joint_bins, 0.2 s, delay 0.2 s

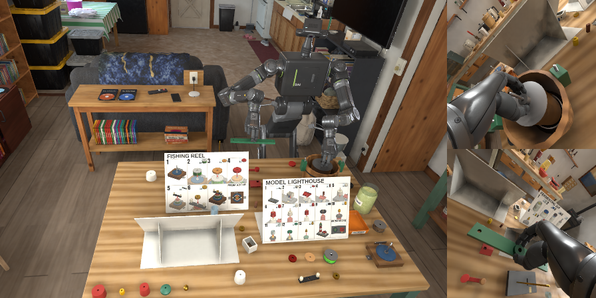R joints 37 57 -20 106 45 -85 34, 503 -398 287, 5 -2 -100, 98 -20 5, 20, tips 15 27 124, 24 61 126, 7 64 125, -10 43 56, -22 42 51. L joints 52 7 -53 79 18 -77 41, 579 -12 176, 5 0 -100, -98 18 -5, 26, tips 14 -26 124, 24 -67 125, 7 -67 126, -10 -43 56, -22 -41 51. Torso joints 381. Base. Camera 1797 -751 1161, -80 12 -58, 11 99 6

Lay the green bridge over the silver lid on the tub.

128 128 128 128 128 128 128 15 128 128 128 128 128 128 128 128 128 128 128 128 128 128 128 138 129 129 135 136 116 129 114 128 125 129 128 128 128 128 128 128 128 128 127 128 129 131 128 128 128 128
